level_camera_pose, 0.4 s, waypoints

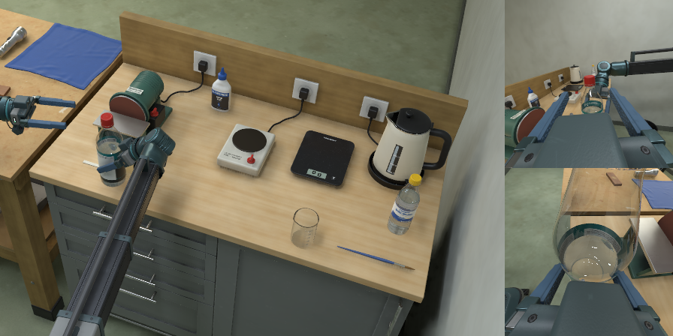R -316 1294 1293, -65 67 35, 47 0 88, 75. L -423 1132 1301, 100 -1 -7, -7 0 -100, 80. Camera 1397, 5 71 71, 100 -8 0
R421823573435567535547500588075 L394783575600499493493500400080

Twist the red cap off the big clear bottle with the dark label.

R430823564428567517522500597065 L409783571595499470470500405060
